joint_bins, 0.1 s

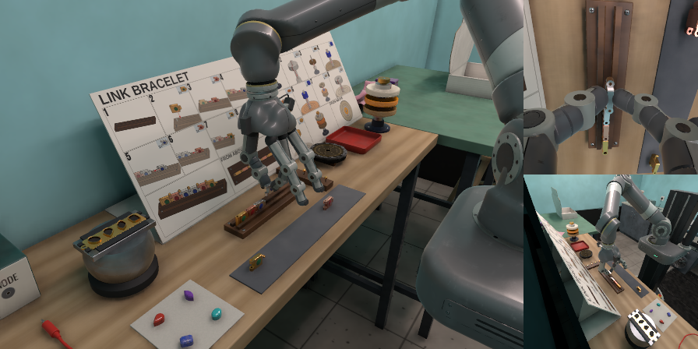R joints 56 53 81 115 -78 86 -157, 505 24 70, -11 0 -99, -99 0 11, 3, tips 0 -15 176, 30 97 175, 0 11 178, -30 97 175. Torso joints 705. Camera 79 600 473, 54 -69 -48, -79 -61 0

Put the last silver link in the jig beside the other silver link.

128 128 128 128 128 128 128 0 128 128 128 128 127 129 128 128 128 128 126 129 128
